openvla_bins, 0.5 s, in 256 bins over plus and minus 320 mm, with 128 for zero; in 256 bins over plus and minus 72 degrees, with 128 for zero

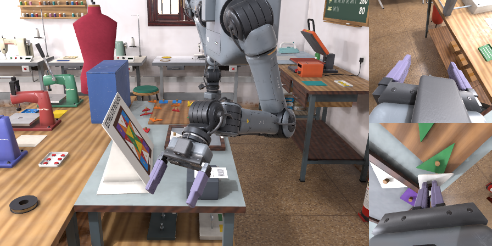R 149 -52 1824, 1 94 35, 63 -28 73, 11. L -29 152 732, -40 83 -40, -86 -18 49, 94. Base. Camera 1489, 0 -94 -34

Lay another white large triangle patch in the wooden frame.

128 149 78 128 128 128 0 128 128 128 128 128 128 255 128 128 128
